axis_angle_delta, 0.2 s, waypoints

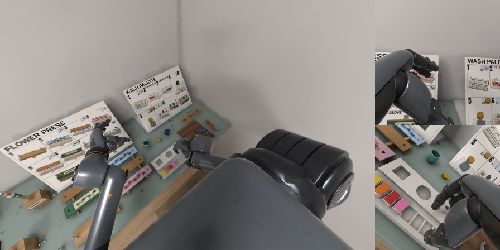R 368 -216 873, -1 2 -100, 98 22 0, 22, tips 17 20 124, 26 73 125, 6 44 74, -13 40 66. L 548 -8 1073, 42 -64 -65, -91 -29 -30, 96, tips 17 13 122, 29 -106 123, 6 -107 125, -18 -107 121. Base. Camera 108 -47 1535, 48 -38 -79, -62 -78 0

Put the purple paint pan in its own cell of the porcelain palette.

right position: 0.1 -2.4 0.1; rotation: 0.00 0.00 1.00 9.5; gripper: 2.2; thumb: 0.0 0.0 0.0; index: 0.0 0.0 0.0; middle: 0.0 -0.1 0.1; ring: 0.0 0.0 0.0
left position: 0.0 0.0 0.0
base: 0.0 0.0 0.0
